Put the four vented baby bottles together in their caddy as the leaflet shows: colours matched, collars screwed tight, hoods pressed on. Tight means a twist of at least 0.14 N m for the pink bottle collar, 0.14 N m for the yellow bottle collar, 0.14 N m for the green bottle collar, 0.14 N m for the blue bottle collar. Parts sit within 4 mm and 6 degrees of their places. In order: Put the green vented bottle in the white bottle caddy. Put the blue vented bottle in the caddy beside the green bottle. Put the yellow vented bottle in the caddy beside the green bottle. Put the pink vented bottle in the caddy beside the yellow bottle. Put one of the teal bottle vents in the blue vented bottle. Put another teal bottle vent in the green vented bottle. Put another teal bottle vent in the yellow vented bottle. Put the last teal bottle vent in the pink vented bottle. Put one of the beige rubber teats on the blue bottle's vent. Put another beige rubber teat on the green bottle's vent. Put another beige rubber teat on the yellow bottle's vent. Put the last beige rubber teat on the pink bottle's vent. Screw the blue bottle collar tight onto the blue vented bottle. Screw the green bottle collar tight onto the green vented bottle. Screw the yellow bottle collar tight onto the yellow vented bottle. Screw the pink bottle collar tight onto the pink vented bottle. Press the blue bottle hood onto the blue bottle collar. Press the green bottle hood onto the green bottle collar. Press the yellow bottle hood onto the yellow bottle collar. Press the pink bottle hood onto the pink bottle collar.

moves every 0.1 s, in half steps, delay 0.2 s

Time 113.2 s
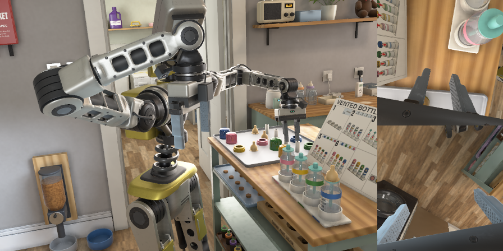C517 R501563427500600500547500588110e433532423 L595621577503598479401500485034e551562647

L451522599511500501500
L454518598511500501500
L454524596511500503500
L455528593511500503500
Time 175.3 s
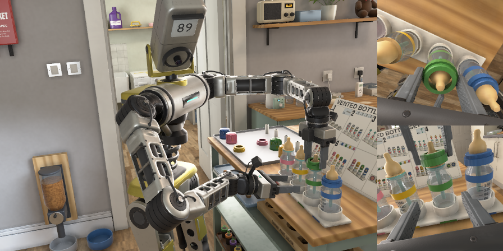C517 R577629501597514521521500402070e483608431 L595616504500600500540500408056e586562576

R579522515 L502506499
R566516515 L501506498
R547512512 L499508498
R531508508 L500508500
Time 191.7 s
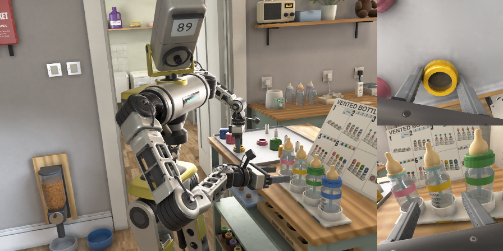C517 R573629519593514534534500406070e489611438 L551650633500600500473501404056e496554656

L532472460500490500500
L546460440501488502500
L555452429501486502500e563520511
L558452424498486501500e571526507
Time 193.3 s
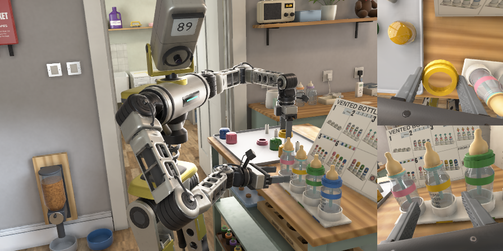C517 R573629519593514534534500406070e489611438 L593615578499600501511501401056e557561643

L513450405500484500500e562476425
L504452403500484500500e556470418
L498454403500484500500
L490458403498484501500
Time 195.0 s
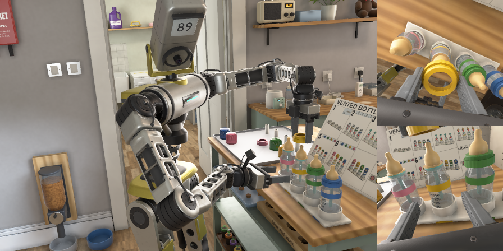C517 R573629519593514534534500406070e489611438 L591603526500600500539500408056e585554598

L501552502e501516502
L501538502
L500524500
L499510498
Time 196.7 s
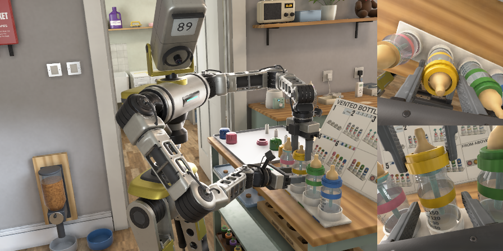C517 R591634526593514534534500406070e500613449 L591618526500600500539500408056e585560598

L499512498
L499508498
hold
hold
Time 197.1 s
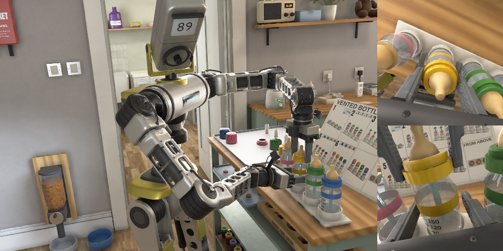C517 R595634528593514534534500406070e502613451 L591620526500600500539500408056e586561598

R500500500500500500460
R500500500500500500460
R500500500500500500460
R500500500502500499490
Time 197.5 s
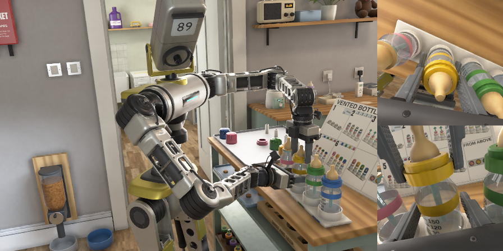C517 R595634527593514534534500406066e502613451 L591620526500600500539500408056e586561598

R500500500502500499490 L500502500500510500500
R500500500500500500490 L502502499500528500500
L502502499500554500500
L500502500500582500500
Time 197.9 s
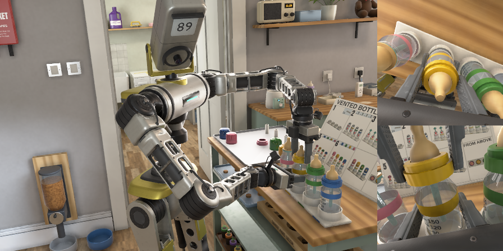C517 R595634527593514534534500406056e502613451 L591620526500600500534500406056e586561598

L500504500500600500500
L500504500498604501500
L500504500498604501500e501498504
L502504499500604500500
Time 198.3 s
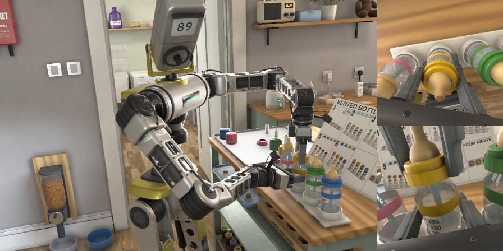C517 R595634527593514534534500406056e502613451 L591620526500600501473501404056e586561598

L502504499500606500500
L500504500500606500500
L500504500500604500500
L502504499500604500500e502498499
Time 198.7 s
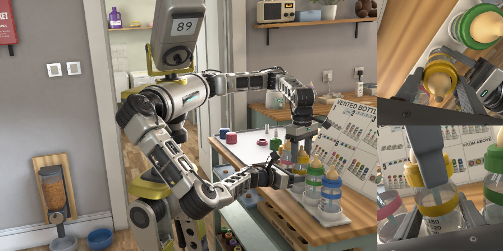C517 R595634527593514534534500406056e502613451 L591620526500600501413500451056e586561598

L502502499500606500500
L500502500500606500500
L500502500500604500500
L502502499500604500500
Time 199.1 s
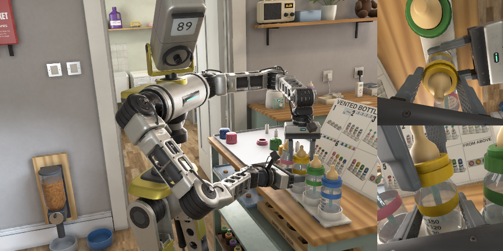C517 R595634527593514534534500406056e502613451 L591621526500600500404500527056e586561598

L502502499500606500500
L502502499500606500500e498492501
L500502500500604500500
L500502500500604500500
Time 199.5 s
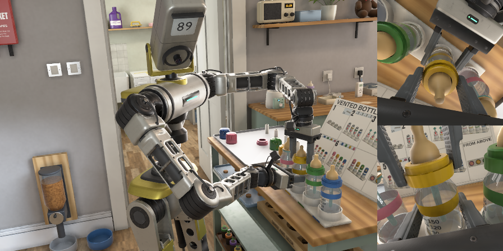C517 R595634527593514534534500406056e502613451 L591621526500600500450500587056e585562598

L500502500500604500500
L502504499500606500500
L502504499500606500500
L500502500500604500500
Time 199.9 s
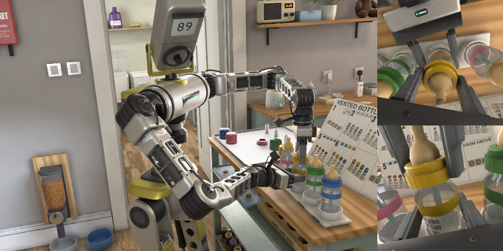C517 R595634527593514534534500406056e502613451 L591621526500600499525501597056e585561598

L500502500499604498500
L500502500499606498500e502498499
L500502500500582500500
L500502500500540500500
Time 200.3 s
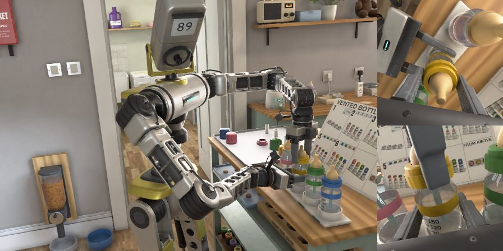C517 R595634527593514534534500406056e502613451 L591621526500600499586501551056e585562598

L500502500502486499514
L500502500500436500512
L500502500500404500500
L501500502500394500500e502496501
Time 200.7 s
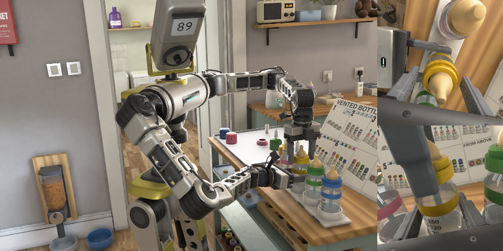C517 R595634528593514534534500406056e502613451 L591621526500600500593500537069e586561598

L500500500500394500500
L500498500500394500500
L500500500500394500500
L500500500500396500500
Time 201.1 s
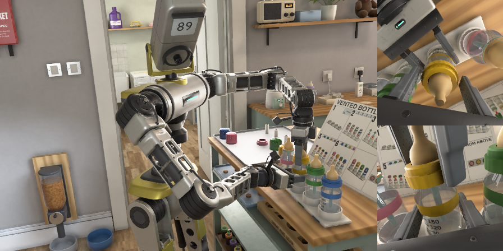C517 R595634527593514534534500406056e502613451 L591621526500600500540500592068e585561598

L500500500500396500500e502498499
L500500500500394500500
L500500500500394500500
L500500500500394500500
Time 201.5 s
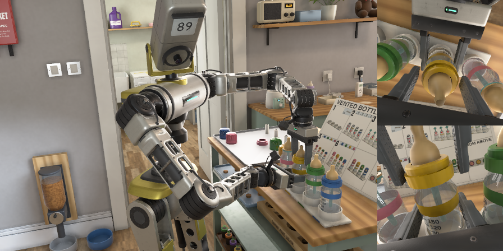C517 R595634528593514534534500406056e502613451 L591621526500600500463500593068e585562598

L500500500500394500500e501498498
L500500500500394500500
L500500500500394500500
L500502500500394500500
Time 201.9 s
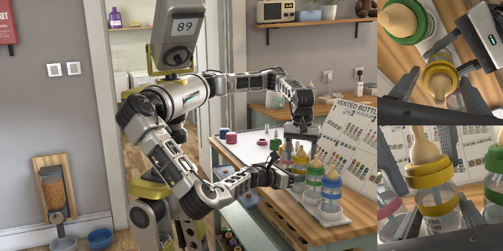C517 R595634528593514534534500406056e502613451 L591621526500600500408500539068e586562598

L500500500500396500500e502498499
L500500500500396500500
L500500500500394500500
L500500500500394500500
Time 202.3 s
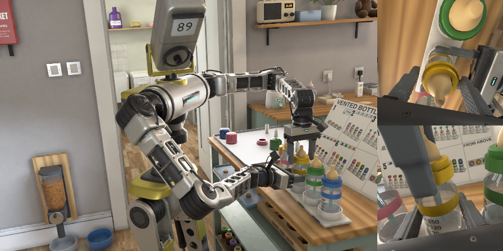C517 R595634528593514534534500406056e502613451 L591621526500600500407500463068e586562598

L500498500500394500500e501496498
L500498500500394500500
L500498500500394500500
L500500500500394500500
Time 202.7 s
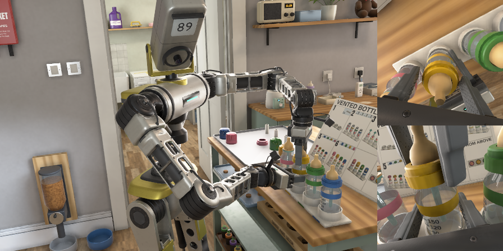C517 R595634527593514534534500406056e502613451 L591621526500600500461500408068e586562598

L500502500500396500500
L500502500500396500500e501498498
L500500500500394500500
L500498500500394500500
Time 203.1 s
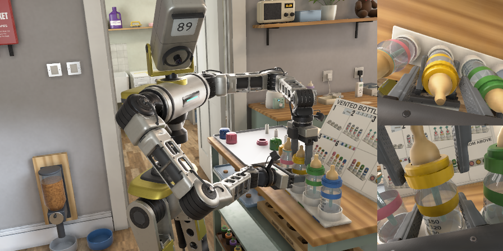C517 R595634527593514534534500406056e502613451 L591621526500600500537500407068e585562598

L499500502501406502500
L498500501501426502500
L500500500500452500500
L499500498500478500500
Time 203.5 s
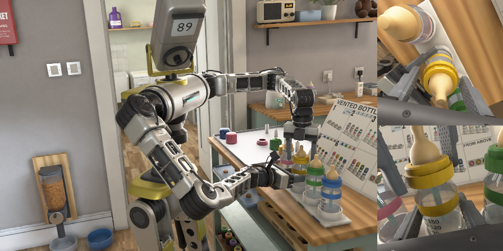C517 R595634528593514534534500406056e502613451 L591621526500600500590500456068e585562598

L500500500500494500500
hold
hold
L500500500500500500460
L500500500500500500460
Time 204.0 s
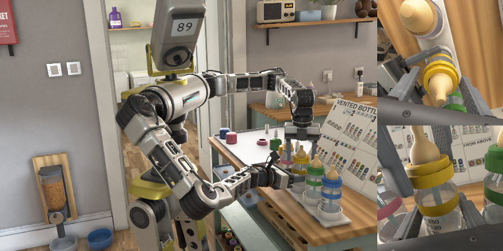C517 R595634528593514534534500406056e502613451 L591621526500600500596500470068e585562598

L500500500500500500460
L500500500500500500490
L500500500500524500490e502492499
L500500500500566500490
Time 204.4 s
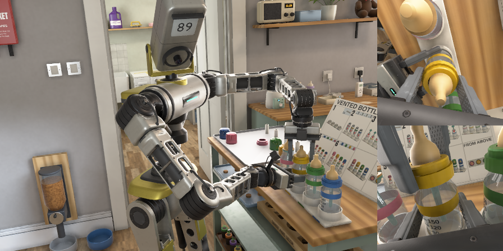C517 R595634528593514534534500406056e502613451 L591621526500600500596500470056e585562598

L500502500500596500500
L498502501500606500500
L498502501500606500500
L498502501500606500500
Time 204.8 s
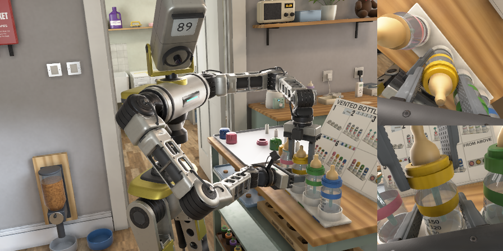C517 R595634527593514534534500406056e502613451 L591621526500600500568500427056e585562598

L500502500500606500500
L500502500500606500500e501496502
L500500500500606500500
L500500500500606500500
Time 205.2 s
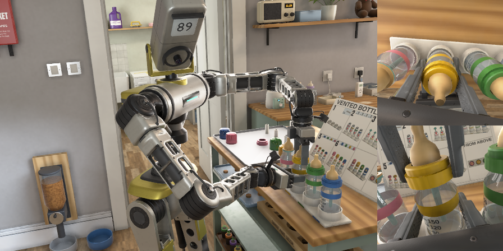C517 R594634528593514534534500406056e502613451 L591621526500600500496500400056e586562598

L500500500500606500500
L500500500500606500500
L500500500500606500500e502496499
L501500502500606500500
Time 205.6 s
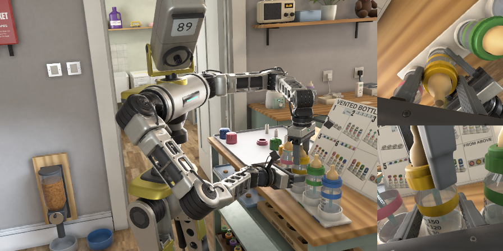C517 R594634528593514534534500406056e502613451 L591622526500600500426500432056e586562598

L501500502500606500500
L500502500500606500500
L500502500502598499500
L502502499502584499500
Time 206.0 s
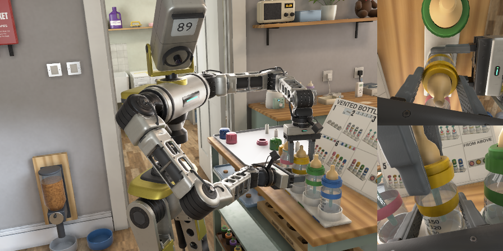C517 R595634528593514533534499406056e502613451 L591622526500600500400500504056e585562598

L500502500501566502500
L500502500500548500500e501496502
L498502499500530500500
L500502500500516500500
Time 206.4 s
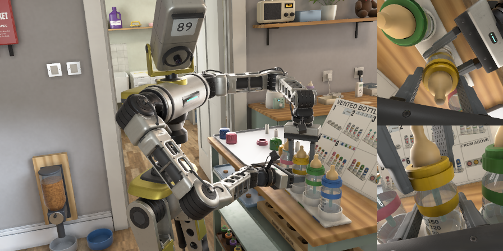C517 R595634527594514531532500405056e502613452 L591622526500600500414500551056e586562598

hold
hold
R501500502500496500514 L500502500500504500514
L500502500500504500512
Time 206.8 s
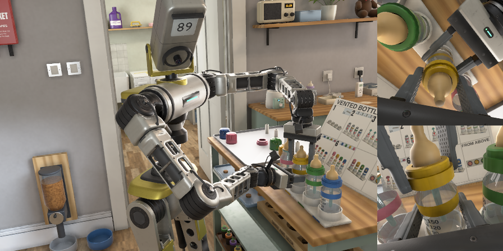C517 R595634527594514532532500405056e502613452 L591622526500600500421500561056e586561598

hold
hold
R483494492 L502482499
R457486481 L504454499
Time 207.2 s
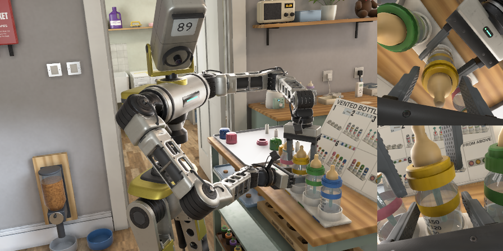C517 R595634528593514533534500406070e502613452 L591622526500600500422500562068e586562598

R428480474e461492451 L502426501
R408478469e449492444 L499408511
R415480499500494500500 L498414532500492500500
R435486551500486500500 L495440557500480500500
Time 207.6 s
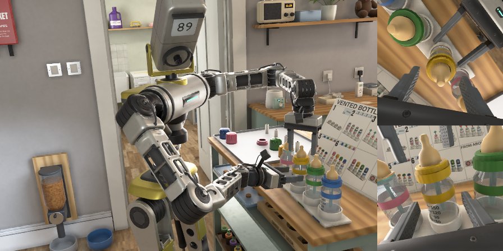C517 R583631523593514533534500406070e497612445 L591611526500600500422500563068e585558598

R459492584500482500500 L493472581500470500504
R475498582500484500500 L492496598501468502500
R484500556500490500500 L490510607501466502500
R492502525502494499500 L491516608502466499500e446510596
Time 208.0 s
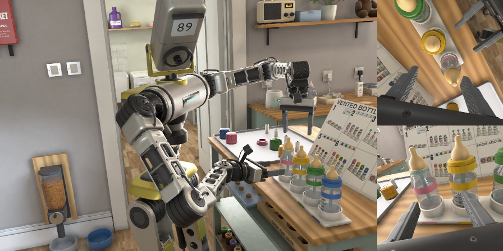C517 R571628534589514542543500410070e494613443 L590600540501600500413501549072e582553609

L491520608502466499500
L492522604500466500500
L491528602501466502500
L490532598501466502500
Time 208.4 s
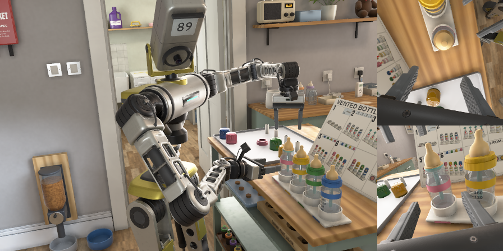C517 R569629539588514546546500411070e496614447 L589603561501600500404501529072e570556630

R500498500 L490536598502466499500
L491540602502466499500
L493540602500466500500
L495540601500466500500e413512537
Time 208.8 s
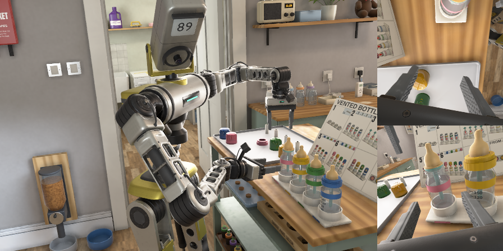C517 R569629539588514546546500411070e496614447 L587609583500600500400500503072e553561646

L497540601500466500500e418510527
L495540601501466502500e423510521
L494538605502466499500
L493538608502466499500
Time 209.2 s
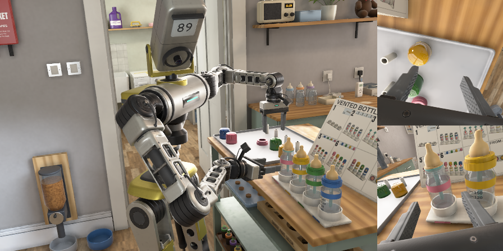C517 R569628539588514546546500411070e496614446 L585619607500600500403500474072e534563655

L491538608500466500500
L492540604500466500500e449506504
L492540600502466499500e463506502
L494540597502468499500e475502501
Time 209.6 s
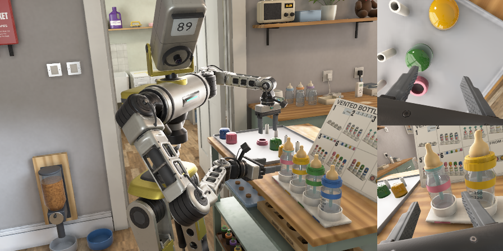C517 R569629539588514546546500411070e496614447 L583628631500600500413500450072e519563658

L495542587500472500500e485506500
L498544561500480500500
L501536533502488499500
L501516512
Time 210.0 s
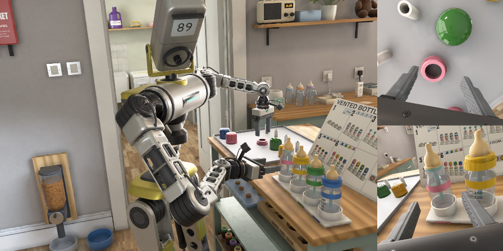C517 R569629539588514546546501411070e496614446 L582636648500600500425500434072e513565658

hold
hold
L500500500
L500514500
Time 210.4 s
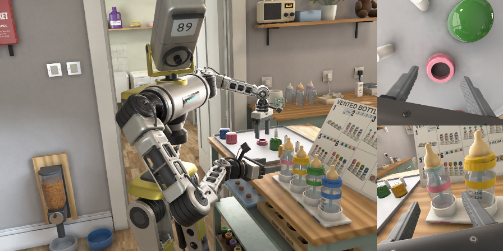C517 R569629539588514546546500411070e496614446 L582640653500600500429500430072e513565658

L502536499
L502544499
L500536500
L498522501e502506499
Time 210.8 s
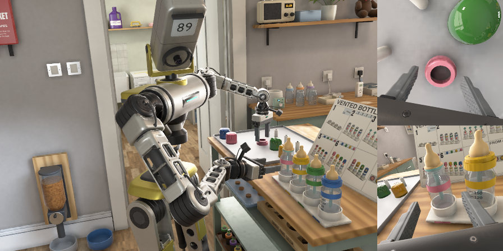C517 R569629539588514546546500411070e496614446 L583645653500600501429500430072e515565658

L498510501e502506499
Le500502500
hold
hold
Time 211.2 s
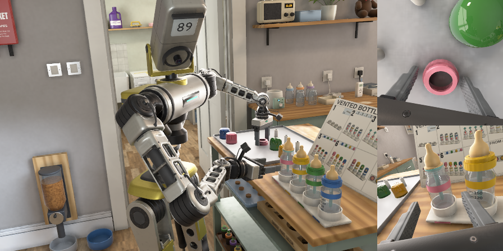C517 R569629539588514546546500411070e496614447 L582649653500600501429500430072e516566658

hold
L500500500500500500460
L500500500500500500460
L500500500500500500460
